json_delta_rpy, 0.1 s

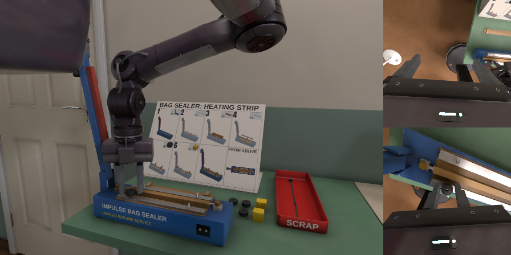R 336 -24 89, 0 0 -100, 42 -91 0, 32. L 494 289 401, 0 0 -100, 0 -100 0, 110. Base. Camera -130 -348 341, 92 33 -18, 34 -94 0

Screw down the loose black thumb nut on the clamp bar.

{"right": {"position": {"x": -0.3, "y": -0.6, "z": 0.3}, "rotation": {"roll": 0.0, "pitch": 0.0, "yaw": 8.1}}}
